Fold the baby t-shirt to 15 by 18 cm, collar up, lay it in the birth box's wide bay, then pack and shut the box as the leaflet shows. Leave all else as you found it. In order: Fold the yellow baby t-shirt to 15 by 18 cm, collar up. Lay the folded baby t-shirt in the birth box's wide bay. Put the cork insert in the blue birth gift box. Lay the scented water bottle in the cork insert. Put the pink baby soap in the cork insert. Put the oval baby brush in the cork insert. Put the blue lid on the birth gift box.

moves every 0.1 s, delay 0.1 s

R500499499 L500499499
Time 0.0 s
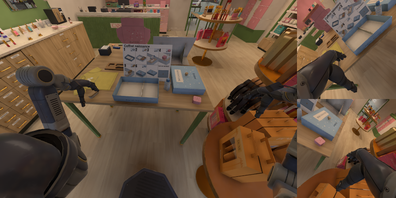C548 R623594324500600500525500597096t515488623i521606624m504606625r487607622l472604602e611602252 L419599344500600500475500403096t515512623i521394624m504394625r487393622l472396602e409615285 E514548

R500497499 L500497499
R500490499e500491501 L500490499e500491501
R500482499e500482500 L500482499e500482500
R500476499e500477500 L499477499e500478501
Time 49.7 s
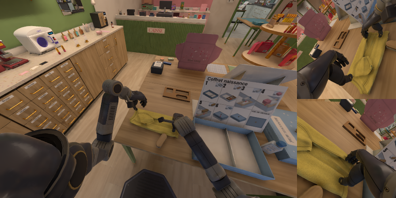C548 R540649327500600500526500597062t515508624i521585625m504585625r488586622l472588610e575630243 L485623345500600500418500443034t515478624i521429625m504428625r487429621l472426609e443628285 E514548

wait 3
R500500499
hold
R500501499
hold
hold
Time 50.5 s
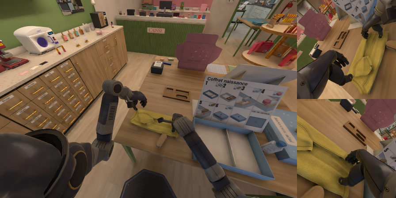C548 R540650327500600500526500597062t515508624i521585625m504585625r488586622l472588610e575630243 L485623345500600500418500443034t515478624i521429625m504428625r487429621l472426609e443628285 E514548

hold
Rt500492500i500508500m500508500r500508500l500507497
R500500499t500488500i500512500m500512500r500512500l500510496
R500501499
Rl501503499
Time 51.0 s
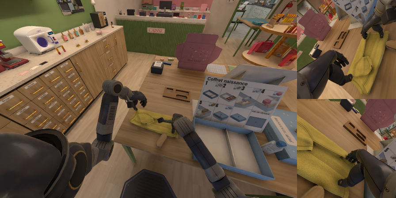C548 R540650327500600500526500597083t515498624i521596625m504596626r488596622l472596606e575631243 L485623345500600500418500443034t515478624i521429625m504428625r487429621l472426609e443628285 E514548

R500501499
Rl501500500
R500501499l500501499
hold
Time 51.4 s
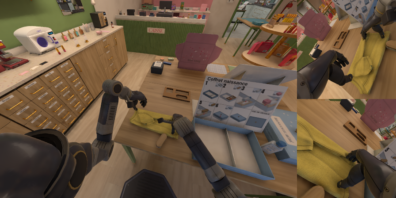C548 R540651327500600500526500597086t515496624i521597625m504597625r488597622l473597606e575631242 L485623345500600500418500443034t515478624i521429625m504428625r487429621l472426609e443628285 E514548

Rl499501500
R500501499
Rt501500500m500501500
R500500499
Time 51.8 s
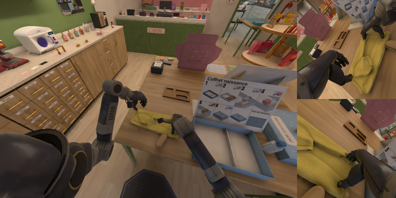C548 R540651327500600500526500597086t515497624i521597625m504597625r488598622l472598606e575631242 L485623345500600500418500443034t515478624i521429625m504428625r487429621l472426609e443628285 E514548

hold
Ri500501500
hold
hold
hold
Rt500499500m500501500
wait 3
R500497499 L500502499500498500500t500502500i500498500m500498500r500497500l500498500
R500494499 L499506499500494500500t500510500i500489500m500489500r500489500l501491500
R500488498500501500500 L499509500500490500500t500514500i500487500m500487500r500486500l500487500
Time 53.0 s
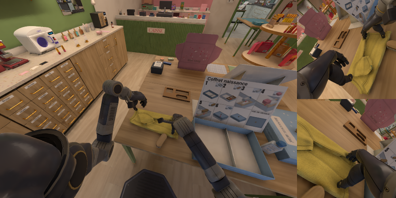C548 R540650327500600500526500597087t515496624i521598625m504598625r488598622l472598606e575630243 L485625345500600500420500440040t515481624i521425625m504425625r487425621l472423609e444629284 E514548

R500482498 L500511500500488499500l500489500
R500479498t500501500 L499512500500487499500t500506500i500495500m500495500
R501477497m500499500 L498513500500486500500
R506474496501500500500 L498513499500485501500
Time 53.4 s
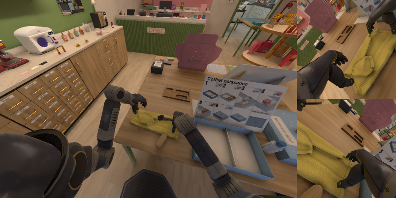C548 R540641327500600500527500596087t515497624i521598625m504598625r488598622l472598606e577628249 L485630346501600499434500425062t515492624i521415625m504415625r487414621l472412609e445632277 E514548

R511471493502500500500 L499513499501485500500
R517467489503500499500e511494504 L499513499501485500500
R523464486505500498500e514494501 L498513499500485500500
R529464484506500498500 L499513499500486500500
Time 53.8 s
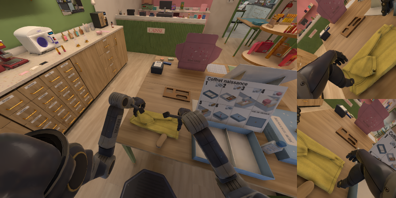C548 R549625322502600507527493596086t515497624i521598625m504597625r488598622l472598606e581626250 L484637346501600500455500411062t515492624i521415626m504415625r487414621l472412609e447634269 E514548

R533465482506500498500 L499512500500487500500
R533470480505500498500 L499511500500490500500
R532476480505500498500 L499510500500494501500
R530480480505500498500 L499510499500496501500
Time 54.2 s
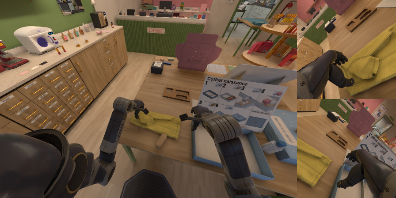C548 R562613315504599514526485595086t515497624i521598625m504597625r488598622l472598606e585626244 L484641346500600499467499406062t515492624i521415626m504415625r487414621l472412609e448635265 E514548

R529482481505500499500 L498510499501497500500
R530484480505500499500e502503477 L498510499500497500500
R533484478506500498500e499503474 L498508499500497500500
R535486477506500498500 L499508499
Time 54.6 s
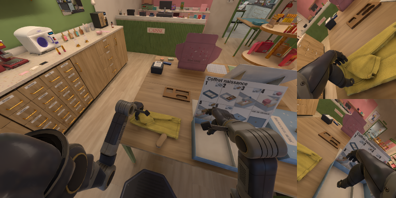C548 R576606307506597523526476594086t515497624i521598625m504597625r488598622l472598606e585628234 L483646346500600499471500404062t515492624i521415626m504415625r487414621l472412609e448635261 E514548

R535489477505500498500 L499508500500499500500
R534491478505500498500 L499506500
R531494479505500499500 L499505499501499500500
R523497483504501499500 L499504499
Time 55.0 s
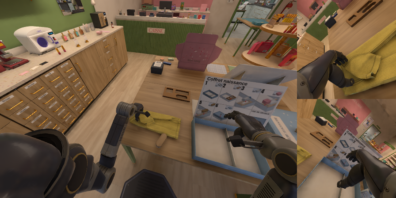C548 R591602298508595531525468591086t515497624i521598625m504597625r488598622l472598606e578631225 L483649346500600500473500404062t515492624i521415626m504415625r487414621l472412609e448635259 E514548

R515498488502501499500 L500502499
R507499493
R502500497500500500500 L500500499
hold
